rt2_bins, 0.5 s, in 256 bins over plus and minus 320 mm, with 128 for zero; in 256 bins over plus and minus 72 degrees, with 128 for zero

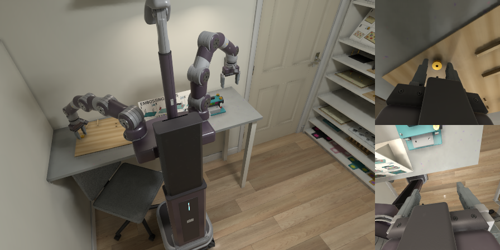R 229 -469 329, 0 -1 -100, 0 -100 1, 94. L 485 550 31, 0 0 -100, 70 -71 0, 46. Base. Camera -909 197 1094, 73 -23 -65, -34 -94 -5

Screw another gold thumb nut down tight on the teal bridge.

0 128 128 128 128 128 128 1 128 128 126 128 129 127 130 128 128 128
